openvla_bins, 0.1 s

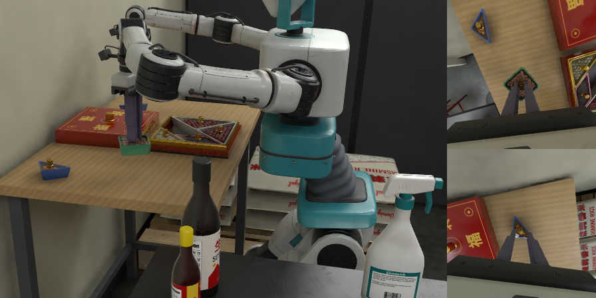R -310 -202 1859, -7 92 38, 51 -29 81, 32. L -226 -36 1354, -3 94 35, 34 -32 88, 14. Base. Camera 562, 3 -93 -36

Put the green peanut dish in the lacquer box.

128 128 128 128 128 128 64 130 123 134 129 126 128 0 128 128 128
